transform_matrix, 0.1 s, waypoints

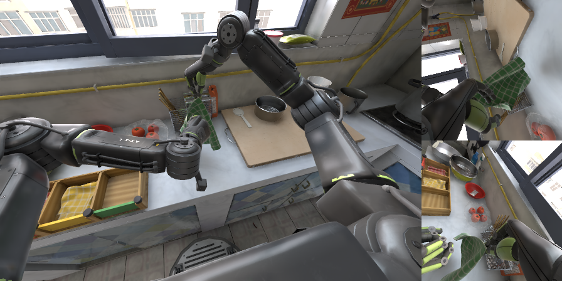R 551 -95 330, 0 0 -100, 66 75 0, 0, tips 15 42 126, 25 48 125, 7 50 126, -10 43 56, -22 42 51. L 459 -38 253, 78 36 -51, -42 91 1, 33, tips 15 -24 124, 23 -72 125, 6 -72 125, -10 -40 66, -21 -39 59. Base. Head -15 48. Camera 100 -22 600, 64 -17 -74, -26 -97 0
right matrix: -0.753 0.658 0.002 0.551 0.658 0.753 -0.001 -0.095 -0.002 0.000 -1.000 0.330; gripper: 0.000; thumb: 0.015 0.042 0.126; index: 0.025 0.048 0.125; middle: 0.007 0.050 0.126; ring: -0.010 0.043 0.056; little: -0.022 0.042 0.051
left matrix: -0.462 -0.418 0.783 0.459 -0.206 0.909 0.363 -0.038 -0.863 0.006 -0.506 0.253; gripper: 0.033; thumb: 0.015 -0.024 0.124; index: 0.023 -0.072 0.125; middle: 0.006 -0.072 0.125; ring: -0.010 -0.040 0.066; little: -0.021 -0.039 0.059
base: 0.000 0.000 0.000
head: -0.262 0.837

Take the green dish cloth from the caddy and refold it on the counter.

right matrix: -0.717 0.697 0.001 0.551 0.697 0.717 -0.001 -0.095 -0.001 0.000 -1.000 0.330; thumb: 0.018 0.069 0.115; index: 0.020 0.038 0.120; middle: 0.005 0.038 0.120; little: -0.021 0.040 0.052
left matrix: -0.409 -0.426 0.807 0.467 -0.192 0.905 0.380 -0.045 -0.892 0.000 -0.451 0.252; gripper: 0.032; thumb: 0.015 -0.022 0.124; index: 0.023 -0.071 0.125; middle: 0.006 -0.071 0.125; little: -0.021 -0.040 0.059
base: 0.000 -0.001 0.000
head: -0.281 0.832
